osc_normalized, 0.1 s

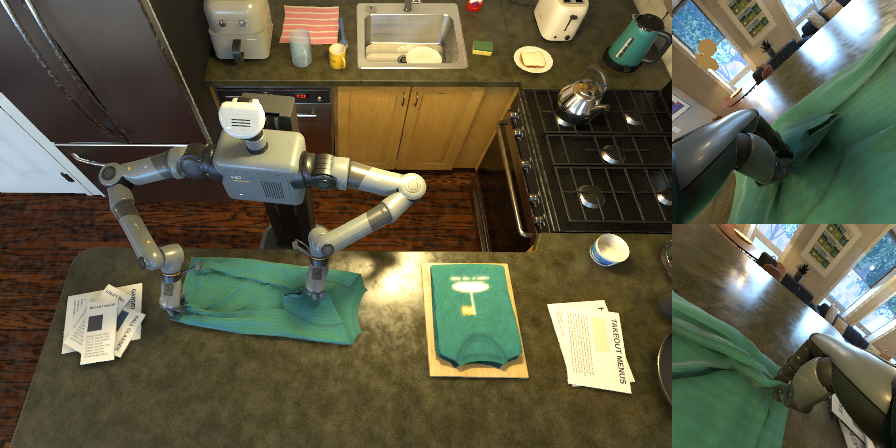R 519 -246 34, 14 0 -99, 99 -3 14, 0, tips 15 34 124, 24 49 125, 6 51 124, -14 43 56. L 409 217 48, 15 1 -99, -99 -2 -15, 0, tips 15 -37 123, 24 -50 125, 6 -50 124, -13 -47 121. Base. Camera 837 368 1459, -45 -7 -89, -12 99 -1

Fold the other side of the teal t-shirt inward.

[0.000, 0.000, 0.000, 0.000, 0.000, 0.000, 1.00, -0.016, -0.144, 0.059, 0.013, 0.125, 0.034, 0.000, 0.116, 0.035, 0.000, -0.003, 0.016, 0.000, 0.000, 0.000, 0.000, 0.000, 0.000, 1.00, -0.016, 0.150, 0.063, 0.013, -0.125, 0.041, 0.000, -0.094, 0.019, -0.006, -0.076, 0.006, 0.000, 0.000, 0.000]
